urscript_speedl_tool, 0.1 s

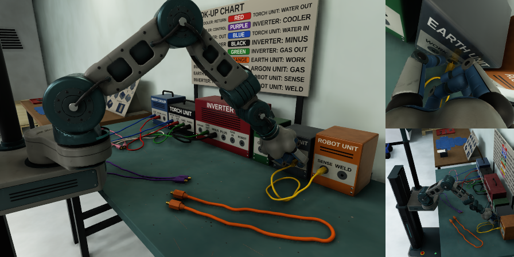R 314 330 734, 61 71 34, 48 0 -88, 29, tips 0 -25 156, -12 0 129, 0 23 157, 23 0 97. Base. Camera 391, -1 28 96, 100 2 0

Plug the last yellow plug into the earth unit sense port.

speedl(in_tool([0.000, 0.000, 0.000, 0.00, 0.00, 0.00]), a=5)
rq_move(180)
set_thumb([0.000, -0.015, 0.004])
set_index([0.000, 0.000, 0.000])
set_middle([0.000, 0.000, 0.000])
set_ring([0.000, 0.000, 0.000])
set_base([0.000, 0.000, 0.00])
